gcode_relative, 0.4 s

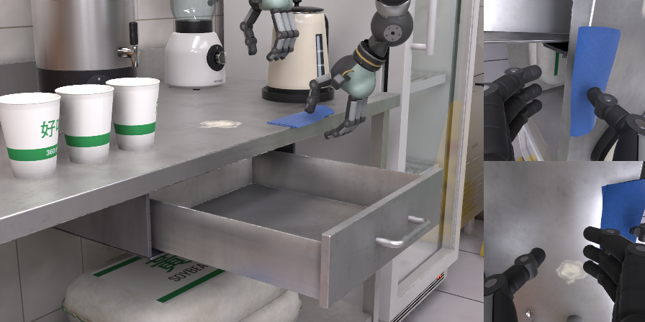R 543 -371 959, 8 -8 -99, -70 70 -11, 44, tips 0 -32 145, 23 30 146, 0 30 147, -23 30 146. L 443 -246 831, 41 -41 -81, 58 -57 58, 53, tips 0 36 145, 23 -34 147, 0 -34 147, -23 -34 147. Camera 801 1039 1090, -14 -96 -25, -99 15 0

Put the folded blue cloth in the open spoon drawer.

T1 G91 G1 X0.3 Y0.3 Z0.1 A0.0 B0.0 C0.0 S44.1
T2 G91 G1 X-0.9 Y-2.6 Z-0.5
